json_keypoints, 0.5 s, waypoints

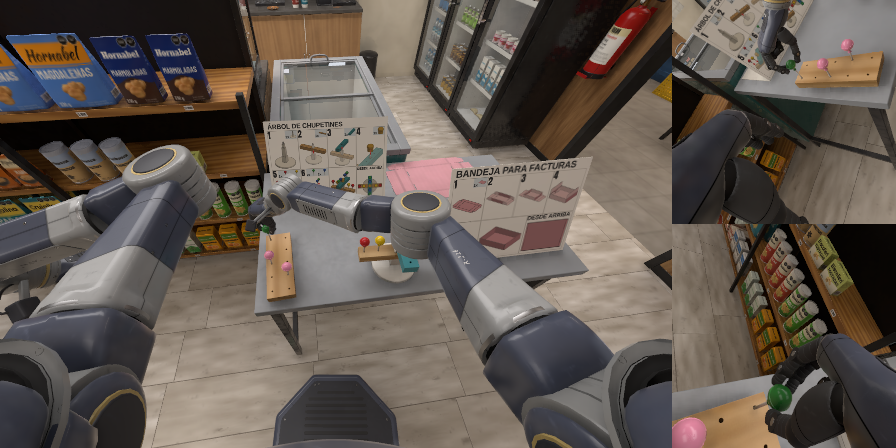R 562 216 911, 0 0 -100, 56 83 0, 23, tips 15 28 124, 24 66 125, 6 66 125, -10 40 63, -21 40 57. L 335 439 1021, -1 0 -100, -84 55 0, 96, tips 15 12 123, 21 -106 124, 4 -106 125, -13 -107 122, -28 -104 102. Base. Head 0 52. Camera 110 2 1517, 61 0 -79, 0 -100 0
{"right": {"points": [562.1, 215.9, 1031.2, 550.3, 198.0, 911.2, 574.3, 233.3, 911.2], "thumb": [15.1, 28.3, 124.2], "index": [24.2, 66.2, 125.3], "middle": [5.9, 65.9, 124.9], "ring": [-9.8, 40.4, 63.3], "little": [-21.1, 39.6, 57.3]}, "left": {"points": [335.9, 438.8, 1140.5, 286.8, 470.7, 1020.8, 383.7, 406.9, 1020.2], "thumb": [15.1, 12.0, 123.1], "index": [21.1, -105.7, 124.2], "middle": [4.0, -106.2, 125.3], "ring": [-12.6, -106.9, 121.5], "little": [-28.2, -104.4, 102.2]}, "base": [0.0, 0.0, 0.000], "head": [0.001, 0.908]}

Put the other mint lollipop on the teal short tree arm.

{"right": {"points": [562.9, 215.7, 1109.1, 555.0, 203.9, 989.1, 570.8, 227.1, 989.1], "thumb": [15.3, 30.9, 123.6], "index": [23.8, 63.7, 124.8], "middle": [6.0, 64.4, 124.5], "ring": [-9.8, 40.5, 63.6], "little": [-20.8, 39.6, 57.7]}, "left": {"points": [336.0, 438.9, 1140.6, 286.8, 470.7, 1020.9, 383.7, 406.9, 1020.3], "thumb": [15.0, 12.0, 123.1]}, "base": [-0.1, -0.1, 0.000]}
